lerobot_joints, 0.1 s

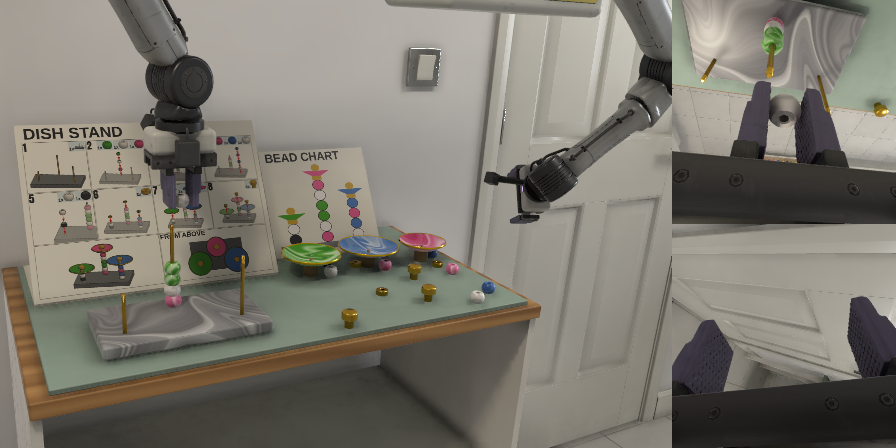R joints 1 55 -81 106 -52 -79 38, 249 -343 925, 83 -30 -47, 44 -16 88, 94. L joints 9 97 -88 128 21 -32 73, 96 470 1026, 1 0 -100, 0 -100 0, 23. Torso joints 775. Base. Camera -898 745 1304, 84 -46 -29, -46 -88 5
{"right_j1.pos": 1.3, "right_j2.pos": 54.8, "right_j3.pos": -81.1, "right_j4.pos": 105.6, "right_j5.pos": -52.4, "right_j6.pos": -78.6, "right_j7.pos": 37.5, "right_grip.pos": 100, "left_j1.pos": 9.1, "left_j2.pos": 97.3, "left_j3.pos": -87.9, "left_j4.pos": 128.0, "left_j5.pos": 20.5, "left_j6.pos": -32.2, "left_j7.pos": 72.8, "left_grip.pos": 25, "t1.pos": 774.7, "forward.pos": 0.0, "left.pos": 0.0, "turn_left.pos": 0.0}

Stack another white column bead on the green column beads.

{"right_j1.pos": 1.3, "right_j2.pos": 54.8, "right_j3.pos": -81.1, "right_j4.pos": 105.6, "right_j5.pos": -52.4, "right_j6.pos": -78.6, "right_j7.pos": 37.5, "right_grip.pos": 100, "left_j1.pos": 8.8, "left_j2.pos": 96.6, "left_j3.pos": -87.3, "left_j4.pos": 125.2, "left_j5.pos": 22.4, "left_j6.pos": -30.4, "left_j7.pos": 70.9, "left_grip.pos": 1, "t1.pos": 774.7, "forward.pos": 0.0, "left.pos": -0.2, "turn_left.pos": 0.0}
